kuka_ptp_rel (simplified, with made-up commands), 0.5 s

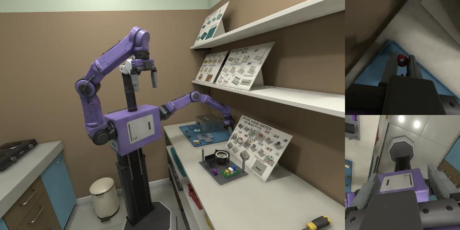R joints 169 8 51 60 60 -164 118, 352 -72 598, 0 0 -100, 0 -100 0, 94. L joints 141 60 -33 57 18 -56 -52, 391 759 66, 30 1 -95, 1 -100 0, 21. Torso joints 785. Base. Camera 975 -497 682, -70 65 -30, 70 71 -8

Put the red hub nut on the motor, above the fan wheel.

R: PTP_REL {A1 -0.13, A2 -0.49, A3 -0.13, A4 -0.45, A5 0.43, A6 -0.26, A7 0.19}
L: PTP_REL {A1 10.01, A2 -19.65, A3 -7.41, A4 33.93, A5 4.27, A6 20.85, A7 1.97}
L: GRIP(13.5)
